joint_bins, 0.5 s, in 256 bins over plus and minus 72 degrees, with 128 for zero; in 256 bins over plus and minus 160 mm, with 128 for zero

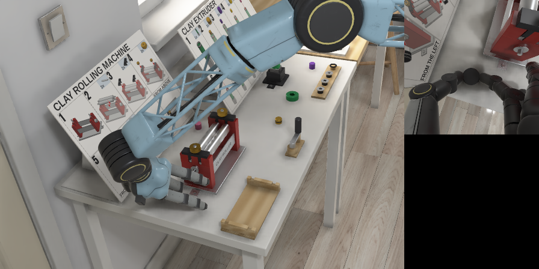R joints -4 72 3 56 -38 68 -144, 907 -59 39, -10 -54 -84, -98 18 0, 27, tips 0 -27 175, 30 108 170, 0 23 177, -30 109 168. Torso joints 529. Base. Camera 706 915 917, 7 -80 -59, -100 -1 -9

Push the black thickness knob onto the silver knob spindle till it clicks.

128 127 128 129 128 129 128 22 128 120 132 128 123 131 128 140 134 128 119 133 128 128 128 128
